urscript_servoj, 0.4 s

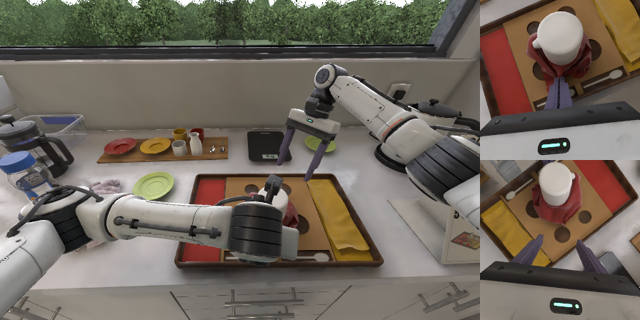R joints 82 20 -62 43 85 -109 -108, 572 -189 92, -23 26 -94, 75 66 0, 86. L joints 70 7 -85 116 46 -99 85, 388 -66 31, 43 -14 -89, -30 -95 0, 2. Torso joints 341. Base. Head -3 39. Camera 155 -5 472, 78 -4 -63, -5 -100 0
servoj([1.4308, 0.3517, -1.0745, 0.7491, 1.4854, -1.8943, -1.8808]) # right
rq_move(83) # right
servoj([1.2287, 0.1213, -1.4849, 2.0195, 0.8078, -1.7224, 1.4755]) # left
rq_move(251) # left
set_torso([0.341])
set_base([0.000, 0.000, 0.0000])
set_head([-0.0531, 0.6803])

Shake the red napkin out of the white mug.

servoj([1.4777, 0.3542, -1.0668, 0.7870, 1.4741, -1.9352, -1.8321]) # right
rq_move(56) # right
servoj([1.2205, 0.1221, -1.4935, 2.0082, 0.8150, -1.7173, 1.4700]) # left
rq_move(255) # left
set_base([0.000, 0.000, -0.0003])
